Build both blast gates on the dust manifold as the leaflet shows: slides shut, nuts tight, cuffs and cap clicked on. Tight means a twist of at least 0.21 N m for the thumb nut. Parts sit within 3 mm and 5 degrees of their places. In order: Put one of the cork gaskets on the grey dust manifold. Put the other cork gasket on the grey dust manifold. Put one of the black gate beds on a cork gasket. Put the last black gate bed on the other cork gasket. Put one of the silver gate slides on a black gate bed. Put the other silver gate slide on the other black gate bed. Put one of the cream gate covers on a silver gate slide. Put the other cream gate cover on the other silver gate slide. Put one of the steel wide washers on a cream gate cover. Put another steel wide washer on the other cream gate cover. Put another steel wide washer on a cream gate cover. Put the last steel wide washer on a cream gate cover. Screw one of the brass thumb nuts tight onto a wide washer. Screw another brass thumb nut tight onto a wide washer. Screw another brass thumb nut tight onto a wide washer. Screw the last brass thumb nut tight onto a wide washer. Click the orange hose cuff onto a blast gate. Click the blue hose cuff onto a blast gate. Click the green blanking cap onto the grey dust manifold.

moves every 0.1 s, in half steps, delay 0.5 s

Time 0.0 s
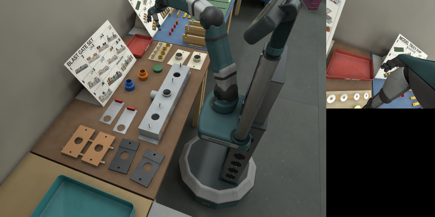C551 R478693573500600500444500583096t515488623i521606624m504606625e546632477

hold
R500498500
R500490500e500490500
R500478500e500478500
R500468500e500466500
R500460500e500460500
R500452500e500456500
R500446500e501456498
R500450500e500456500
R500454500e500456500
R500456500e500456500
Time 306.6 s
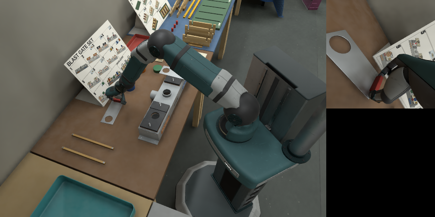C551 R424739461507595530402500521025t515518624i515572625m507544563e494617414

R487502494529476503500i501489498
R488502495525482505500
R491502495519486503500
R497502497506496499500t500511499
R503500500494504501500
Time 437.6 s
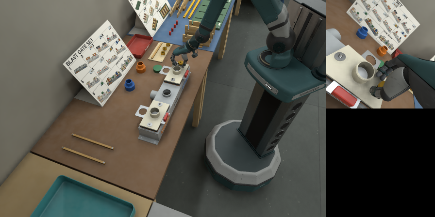C551 R516717505500600500409500540029t518528623i523570625m507573626e574583483

R481502529i498490499m499490497
R464500525i498490499m501500500
R459500518i499496500m501504501
R473500495500496500500i500501500m501505502
R485500472500492500500
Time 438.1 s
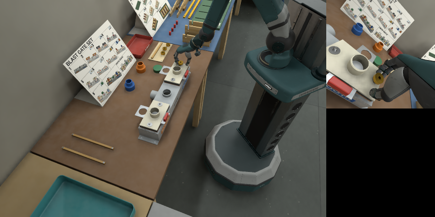C551 R520718512500600500412500547037t515523624i525579626m506570625e575583487

R480500465502490501500t505507499
R476500467502492501500t509510499
R495498472500494503500t509513499
R525498474t505514499
R542500475t501506499
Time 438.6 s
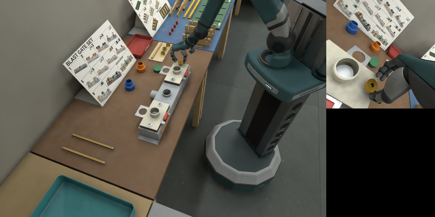C551 R513718514501600500411501546038t509517625i523570625m506570625e573585487

R539500481t498499500
R527500505498504499500t497496501
R522502526498508499500
R525502539498512499500m498491497
R526504540498512499500m498487497
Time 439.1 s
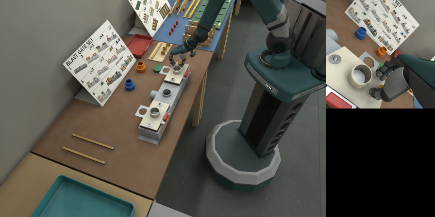C551 R514718506500600501409500541029t518527624i523571625m506570626e573584484

R507504535i499495500m498486497
R481502529i498489499m499490497
R463500526i498489499m501500500
R459500518i499496499m501504501
R473500495500496500500i500501500
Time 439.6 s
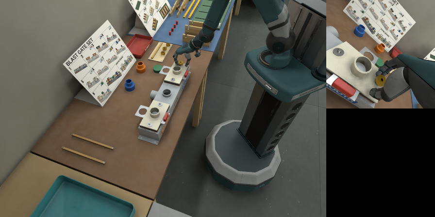C551 R519717510499600500411499546039t515523625i525578626m507577626e576583486

R485500472500492500500t502504499
R480500465502490501500t506507499
R476500467502490501500t509509499i500501500
R496498471t509513499
R520498475t505514498
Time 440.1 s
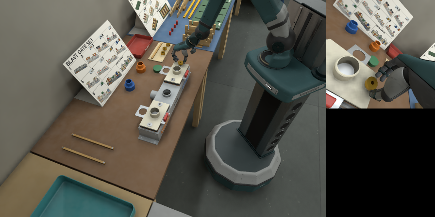C551 R514718515500600500412501547036t512518625i523568625m506569625e573585487

R525498482t501506499
R512500492500500500500t498499500
Rt497496501
hold
R501500498
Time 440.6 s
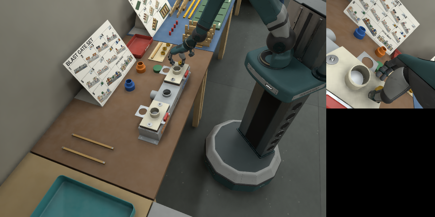C551 R512718508500600500409500541031t517524624i524570625m507570625e573584484

R515500492
R527500489
R529500506500504500500
R525500526500508500500
R525502539498512499500m498491498
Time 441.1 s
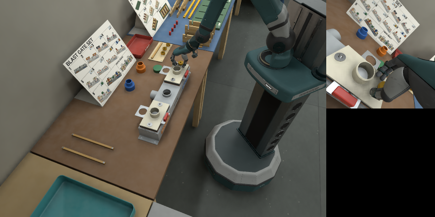C551 R514718506500600500409500541031t516524624i523570625m507570625e573584484

R525502542498512499500m498487498
R507502535m498486497
R481502529i498490499m499490498
R463502526i498490499m500499500
R461502519m501504501
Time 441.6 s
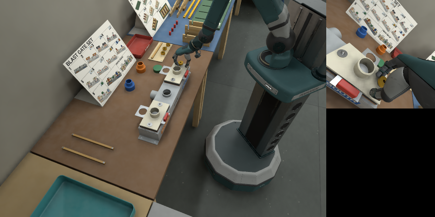C551 R518717508499600501410499544038t515524624i524572625m508581627e575583485

R474500494500496500500i500501500
R485498472500492500500
R480498465502490501500t506507500
R476500467502490501500t509509500
R495500472t509513499
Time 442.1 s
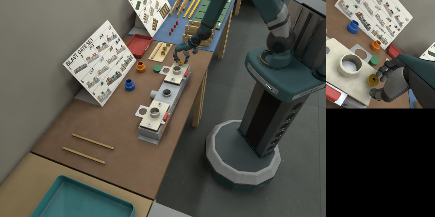C551 R515718515500600500412500548032t514521624i523569625m506567624e573585488

R525500474t505514498
R542498475t501506499
R539498481500500500500t498499500
R527500505500504500500t497496501
R522502526498508499500
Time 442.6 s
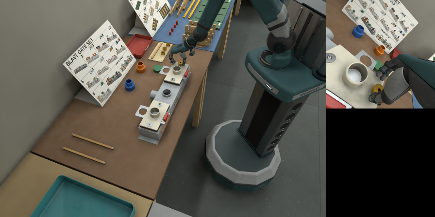C551 R510718509501600501409500541038t516518625i523571625m507570625e572585485

R526502537498512499500m498491498
R525504539498512499500m498487497
R505504535m498485497
R481502529i498489499m499489498
R464502525i498490499m500499500
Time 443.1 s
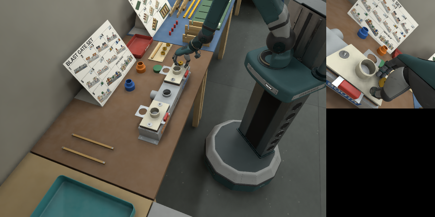C551 R518717506499600501409499542035t516525624i523571625m508580627e575583484

R461500519i500496500m501504501
R473500495500496500500i500501500m501505501
R483498473502492501500
R480500465502490501500t505508499
R476500467500490500500t509510499m500501500
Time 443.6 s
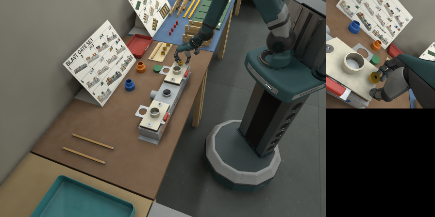C551 R517718514500600500412500548030t515523625i524571625m505565624e574584488

R496498471t510513499
R523498475t506514498
R540500476t502506499
R539500481t498499500
R529500503500504500500t497496501
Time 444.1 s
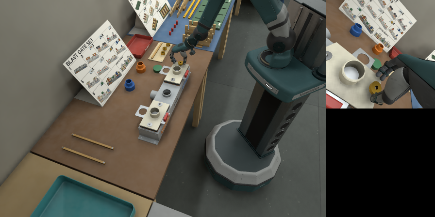C551 R512718510501600500409501542041t511514625i523570625m506570625e572585485

R524502525500508500500t497496501
R525502539498512499500m498491498
R524502540498512499500m498486498
R506502536m498485497
R481502529i498490499m500490498
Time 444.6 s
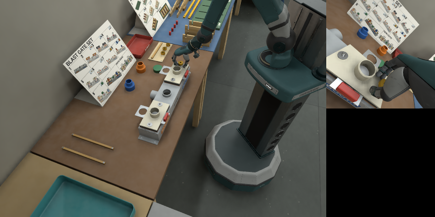C551 R517717505500600500409500541033t517526624i523570625m507577626e574583483

R464502525i498490499m500499500
R459502518i499496500m501504501
R474500497500496500500i500501500
R485498474500492500500
R480500465502490501500t505508499m500502500
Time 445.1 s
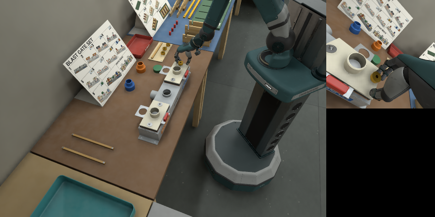C551 R519718513500600500412500548033t515523624i524575626m506567624e575584487

R475500464502490501500t509505500i501505500m500506500
R496498471t510508499m500505500
R520498475500498500500t507509499
R525500482t501502500i500501500
Rt498498500
